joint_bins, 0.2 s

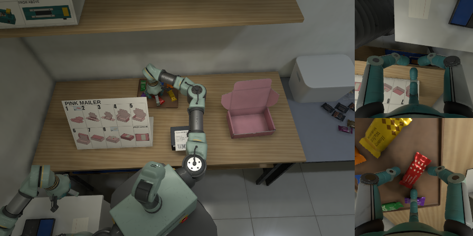R joints 92 48 -91 72 -125 111 72, 576 -389 20, 0 0 -100, -10 100 0, 66, tips 0 -41 146, 36 20 146, -35 20 146. L joints 105 57 -74 131 -114 134 119, 340 252 161, 0 0 -100, -1 100 0, 21, tips 0 18 132, 16 -10 133, -16 -9 133. Torso joints 242. Base. Camera -172 3 1192, 41 -29 -86, -64 -77 -4

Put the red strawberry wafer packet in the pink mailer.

128 128 128 128 128 128 128 99 128 134 128 122 125 128 134 125 128 128 128 128 128 128 128 128 37 128 128 128 128 128 128 128 128 128 128 128 128 128
